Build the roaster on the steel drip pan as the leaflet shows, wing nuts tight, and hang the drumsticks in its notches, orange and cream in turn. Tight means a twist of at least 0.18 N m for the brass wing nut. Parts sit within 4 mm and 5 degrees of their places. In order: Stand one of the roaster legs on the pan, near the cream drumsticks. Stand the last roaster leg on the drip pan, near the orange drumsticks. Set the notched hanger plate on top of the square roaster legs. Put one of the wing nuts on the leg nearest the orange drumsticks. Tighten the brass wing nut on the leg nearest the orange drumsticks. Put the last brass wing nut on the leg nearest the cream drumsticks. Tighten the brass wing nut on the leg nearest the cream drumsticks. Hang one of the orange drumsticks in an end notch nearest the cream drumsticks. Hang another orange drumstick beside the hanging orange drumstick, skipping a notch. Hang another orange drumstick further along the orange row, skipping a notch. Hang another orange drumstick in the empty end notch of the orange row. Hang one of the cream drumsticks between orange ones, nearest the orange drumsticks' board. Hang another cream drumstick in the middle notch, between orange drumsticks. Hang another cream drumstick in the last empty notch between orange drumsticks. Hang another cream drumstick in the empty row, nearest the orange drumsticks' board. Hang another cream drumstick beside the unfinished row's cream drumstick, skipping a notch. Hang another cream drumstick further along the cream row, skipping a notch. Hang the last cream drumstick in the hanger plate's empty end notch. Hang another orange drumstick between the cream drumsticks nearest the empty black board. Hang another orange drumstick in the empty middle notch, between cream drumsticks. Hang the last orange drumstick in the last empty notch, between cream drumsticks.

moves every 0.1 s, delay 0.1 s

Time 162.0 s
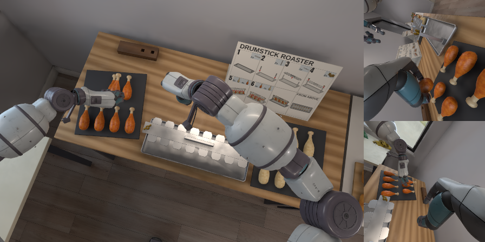C574 R495717340503599514422493563026t522526653i522590655m509554593e598690244 L430770360517575564402504521019t521468653i522411654m509446579e330699248

R472488519502481500500e467500520 L541483478518506494500
R473492518502482500500e466501519 L541484477518506494500
R477504516501486500500 L541484477518507495500
R483515514501490500500 L542483479518507495500
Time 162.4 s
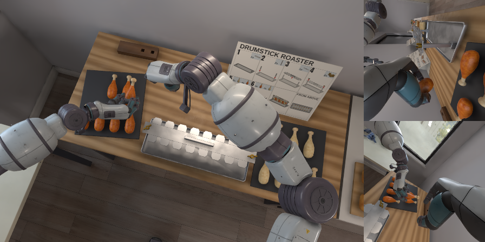C574 R483713347499599516408492539026t522526653i522590655m509554593e584691253 L448761351528554579405504531020t522468653i522411654m509444579e328700245

R491522509501495500500 L542485479517506495500
R498520505 L541483480517506495500
R501511502501500500500 L537476485515505496500
L530472492511504497500
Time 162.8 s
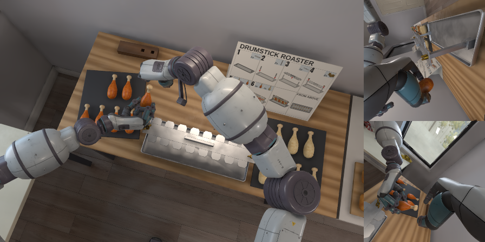C574 R478720352497599517405492530026t522526653i522590655m509554593e577696256 L466753343539530587409501541020t522468653i522411654m509444579e330708246

L519472500507502498500
L509481504
L503488504
L501497501500501500500
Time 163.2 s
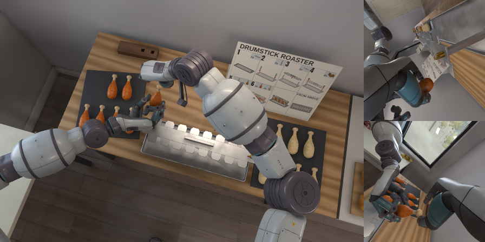C574 R478721352497598517405492530026t522526653i522590655m509554593e577696256 L475742342542519589410499543020t522468653i522411654m509444579e333706250

hold
L500500500
hold
hold
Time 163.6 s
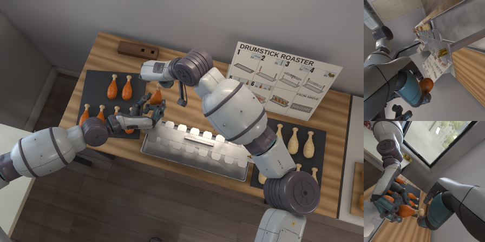C574 R478721352497598517405492530027t521525653i522590655m509554593e577696256 L475741342543519588410499544020t523468653i522411654m509444579e333707250

R500501500
L501499500
Rt500501500
Lt498490497
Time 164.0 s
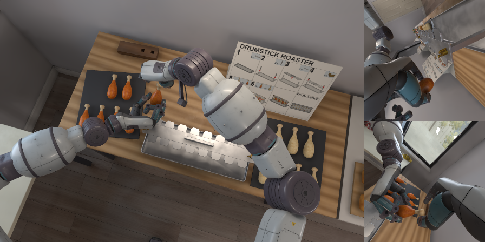C574 R478721352497598517405492530027t521525653i522590655m509554593e577696256 L475741342543519588410499544020t523468653i522411654m509444579e333706250

hold
hold
R504501498t500501500i500497500
R507503496i500496500
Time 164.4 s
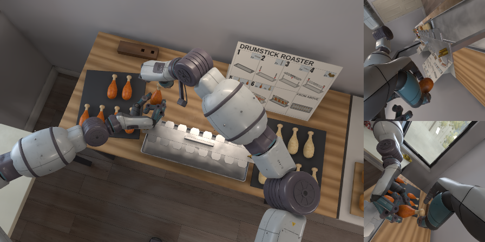C574 R478721352497598517405492530027t521525653i522590655m509554593e577696256 L475741342543519588410499544020t522468652i522411654m509444579e333706250

Ri500496500
R502501498i500496500
Ri500496500
Ri500496500
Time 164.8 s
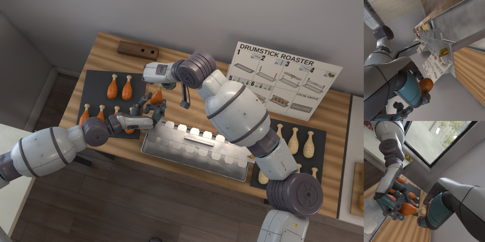C574 R480722351497598518405492530024t521526653i523585655m509554593e579697255 L476741342543519588410499544020t521468652i522411654m509444579e333706250

Ri500496500
Ri500496500
Ri500496500
R500500500i501495500
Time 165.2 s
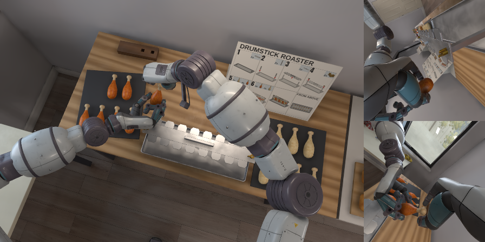C574 R480722351497598517405492530021t521526653i523581655m509554593e580697255 L475741342543519588410499544020t521468652i522411654m509444579e333706250

Ri501495500
Ri501495500
Ri500496500
Ri500496500
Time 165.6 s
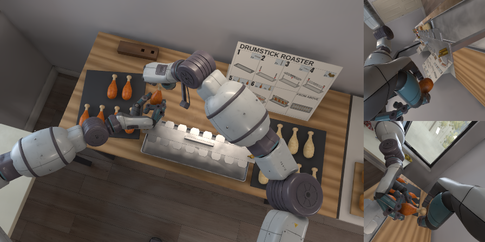C574 R480722351497598517405492530018t521526653i524575655m509554593e579697255 L475741342543519588410499544020t521468652i522411654m509444579e333706250

Ri500496500
Ri501495500
Ri501495500
Rt500504500i500499500 Lt502490498i502511498
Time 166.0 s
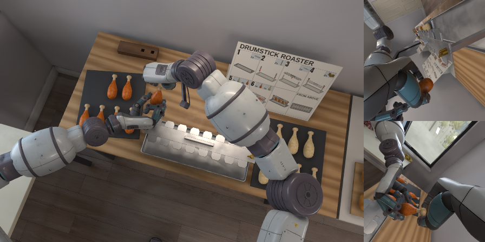C574 R480722351497598517405492530016t521526653i524570655m509554593e579697255 L476741342543519588410499544020t520468652i522411654m509444579e333706250

Rt500507499i500497498m500500499
Rt501511498i501493497m500500496
Rt501512498i502488496
Rm500500496
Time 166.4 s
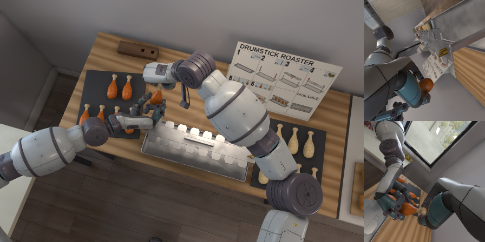C574 R480722351497598517405492530012t522530653i524570655m509554590e579697255 L476741343543519588410499544020t521468652i523411654m509444579e333706250

Rt500512498i502487496m500500496
R500499500i502488496m500500496
Rm500500496
Rm500500496
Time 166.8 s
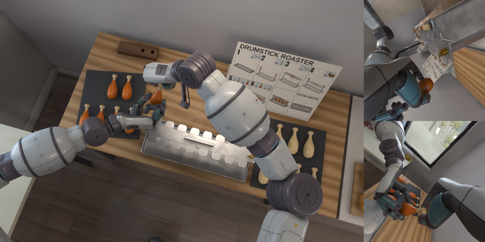C574 R480722351497598517405492530011t521530653i524569655m509554585e579697255 L476741343543519588410499544020t521468652i523411654m509444579e333706250

R500499500
Rm500500496
hold
Lt501495499i500505499
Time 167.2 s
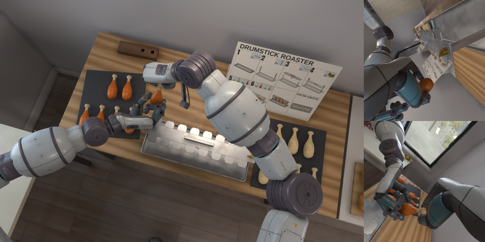C574 R480722351497598517405492530011t521530653i524569655m509554581e579697255 L476741343543519588410499544020t521468652i523411654m509444579e333706250

Rm500501498 L499501499t501500500i500501500
L499501498t500501500i500499500
Lt500501500
L498499495t500501500i500499500
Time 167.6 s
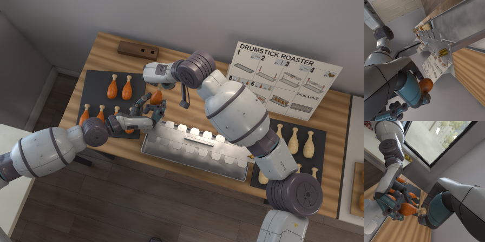C574 R480722351497598517405492530012t521530653i524569655m509555578e579697255 L475741342543519588410499544022t521469653i522409655m509444579e333706250

L495497489t500501500
L488495479499500500500t500505500i500495500m500500501
L480494468498499500500t501510501i500492500m500501506
R501500498 L477495471496499501500t501506501i500497500m500500507
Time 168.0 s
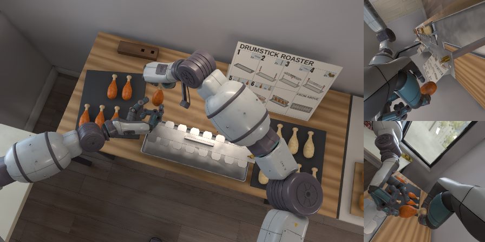C574 R480722351497598517405492530012t520530653i524569655m509555578e579697255 L471740336543520588410499544027t520472653i522406655m509444580e330703246

R504501497501500499500 L480500485494499502500t500506500i499498500m500500507
R507503497 L484505497492499503500t500503500i499501500m500500507
R508504498t503511498e508499496 L486507503492498503500t500503500m500501506
R509504498501500500500 L485506504492498502500i500501500e496482495
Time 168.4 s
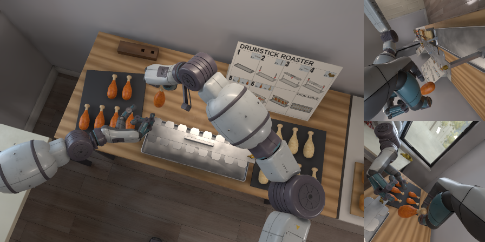C574 R482723350498598518405492530012t520530653i524569655m509555578e581697254 L463741329540529587409501542035t521479653i521403655m509445589e324695238

R513505494502500499500 L481507502491498502500i500501500m500500502e497484494
R519508490503500498500 L478508501490498503500m500500501e495485492
R523506489504500498500 L479505502490497503500e495488492
R528510488504500498500 L478510503488497503500e496497492
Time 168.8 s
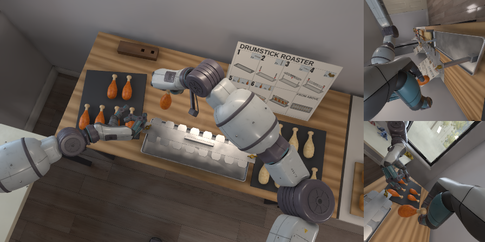C574 R489725347500597522405493529012t521530653i524569655m509555578e588698251 L455744330536541583408503539035t521480653i521404655m509445592e322688236

R536513486505500498500 L472512504486496504500e494501489
R543515484506500497500 L467513505483496505500t500499500i500501500e494503488
R546520481506499497500 L464514507482496506500
R546518480506499497500 L465515507482496506500
